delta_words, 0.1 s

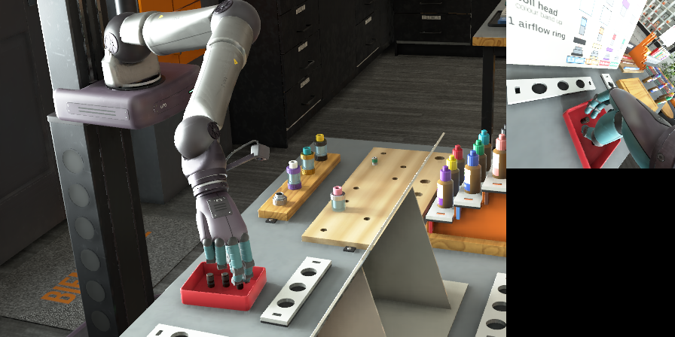R -83 698 1244, 2 100 2, 30 1 -95, 21, tips 15 29 124, 24 66 125, 6 64 125, -10 41 61, -21 40 55. Base. Camera 733, -3 38 92, 100 8 0

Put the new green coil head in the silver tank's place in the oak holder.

R right 9 up 27 away 33 ccw 3 open 2t500499500i500500500m500502501r500500502l500500502 B500500500
